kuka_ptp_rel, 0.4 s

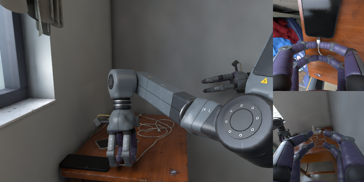R joints -10 54 -31 129 57 -7 85, 564 -48 925, 62 76 -18, 71 -65 -27, 29, tips 22 -25 176, 22 24 176, -22 24 176, -22 -24 176. L joints -6 33 -1 105 28 -111 143, 440 475 748, -24 13 -96, 68 -68 -26, 3, tips 22 10 155, 22 -12 157, -22 -8 155, -22 8 155. Torso joints 663. Camera -128 812 1132, 81 -55 -21, -56 -83 0

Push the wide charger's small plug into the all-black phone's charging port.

R: PTP_REL {A1 0.03, A2 -0.07, A3 -0.01, A4 -0.03, A5 -0.02, A6 -0.06, A7 0.00}
R: GRIP(29.9)
L: PTP_REL {A1 0.22, A2 0.09, A3 0.01, A4 -0.38, A5 0.06, A6 0.12, A7 -0.19}
L: GRIP(0.0)
